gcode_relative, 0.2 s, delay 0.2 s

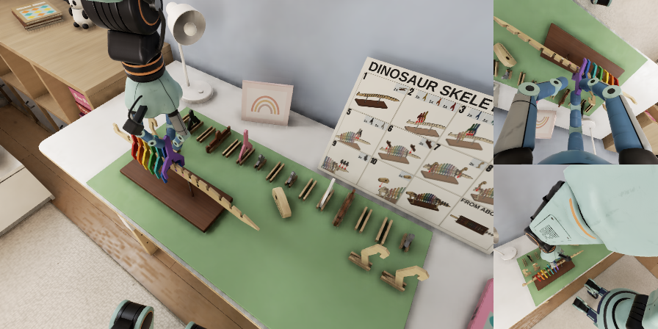R 388 7 210, 1 0 -100, 32 95 0, 18, tips 0 -22 146, 13 8 148, -12 7 148. Base. Camera 69 -253 600, 60 18 -78, 29 -96 0

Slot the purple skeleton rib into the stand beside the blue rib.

G91 G1 X2.1 Y0.1 Z-2.6 A-1.2 B-0.3 C1.5 S3.5
